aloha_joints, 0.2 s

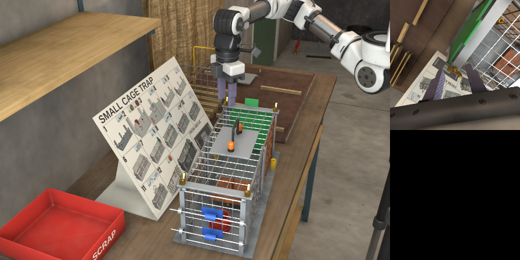R joints 34 110 -79 111 -67 92 28, 633 192 180, 0 0 -100, -79 61 0, 43. Torso joints 583. Base. Camera 258 1240 732, 36 -78 -51, -91 -40 -2
[0.588, 1.923, -1.378, 1.939, -1.172, 1.610, 0.482, 0.39, 0.583, 0.000, 0.000, 0.000]

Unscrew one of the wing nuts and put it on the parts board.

[0.589, 1.929, -1.381, 1.941, -1.170, 1.604, 0.961, 0.39, 0.583, 0.000, 0.000, 0.000]
